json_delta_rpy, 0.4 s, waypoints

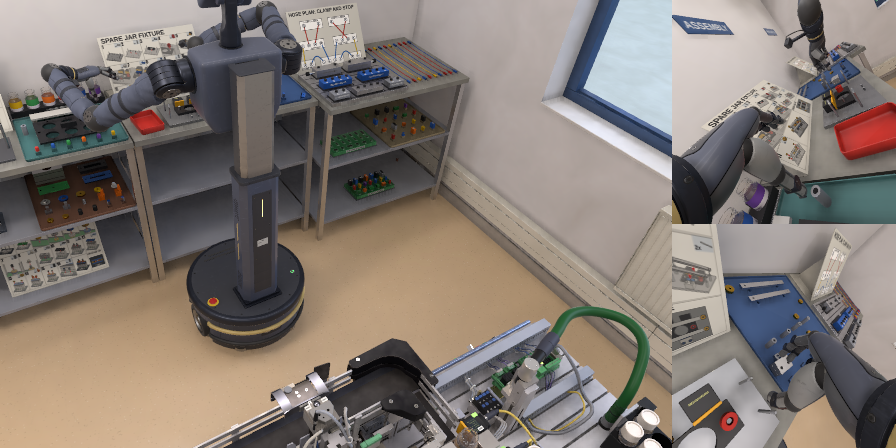R 503 -110 124, 0 0 -100, 40 -92 0, 58, tips 15 10 124, 24 83 125, 6 83 125, -10 40 66, -21 39 59. L 581 328 143, 15 -48 -86, -25 83 -50, 96, tips 15 12 123, 21 -106 124, 4 -106 125, -13 -107 122, -28 -104 102. Base. Camera -1597 701 1247, 61 -45 -65, -53 -84 8

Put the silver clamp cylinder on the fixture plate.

{"right": {"position": {"x": -10.8, "y": -75.0, "z": -24.4}, "rotation": {"roll": -0.1, "pitch": -0.2, "yaw": -27.7}, "thumb": {"thumb_x": 0.1, "thumb_y": -0.2, "thumb_z": 0.0}, "middle": {"middle_x": 0.0, "middle_y": 0.2, "middle_z": 0.0}, "ring": {"ring_x": 0.0, "ring_y": 0.0, "ring_z": -0.4}, "little": {"little_x": 0.7, "little_y": -0.3, "little_z": -0.8}}, "left": {"position": {"x": -0.1, "y": -0.1, "z": -0.3}}}
